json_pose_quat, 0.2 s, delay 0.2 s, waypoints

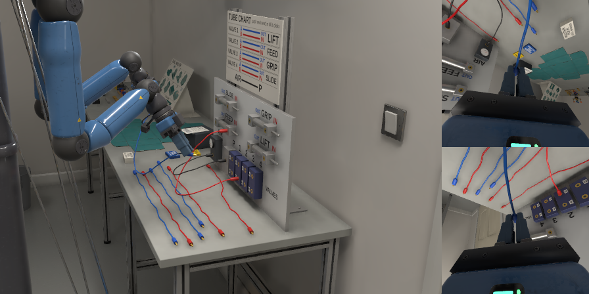R 438 -118 212, 47 -33 -82, 56 83 -1, 10. L 432 247 270, 47 33 -82, -57 82 0, 11. Base. Camera -19 -1608 734, 34 89 -31, 94 -35 2
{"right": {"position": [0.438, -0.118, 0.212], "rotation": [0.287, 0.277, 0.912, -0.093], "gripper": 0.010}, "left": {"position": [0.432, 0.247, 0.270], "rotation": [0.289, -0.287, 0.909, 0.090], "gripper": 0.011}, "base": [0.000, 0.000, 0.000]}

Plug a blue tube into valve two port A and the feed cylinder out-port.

{"right": {"position": [0.491, -0.063, 0.222], "rotation": [0.300, 0.098, 0.948, -0.032], "gripper": 0.000}, "left": {"position": [0.463, 0.214, 0.300], "rotation": [0.300, -0.096, 0.949, 0.031], "gripper": 0.000}}
